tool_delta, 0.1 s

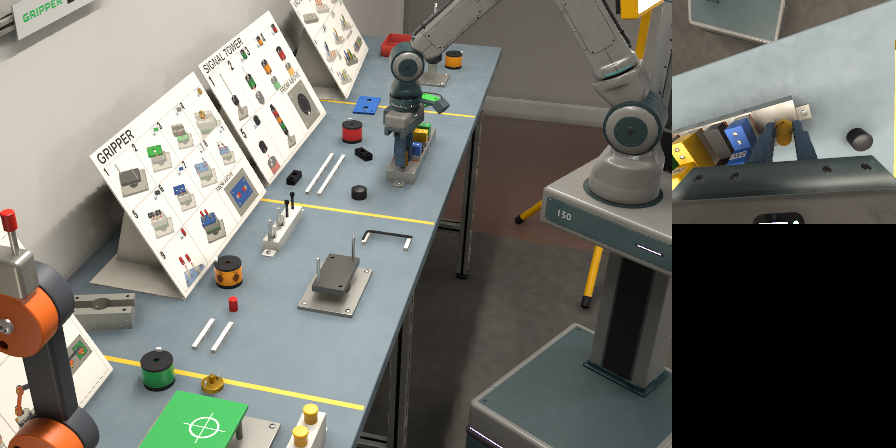R 149 847 1747, 1 100 0, -47 0 -88, 24. Base. Camera 899, 0 50 86, 100 0 0

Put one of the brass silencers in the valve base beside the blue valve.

R500500503500499505477 B500500500
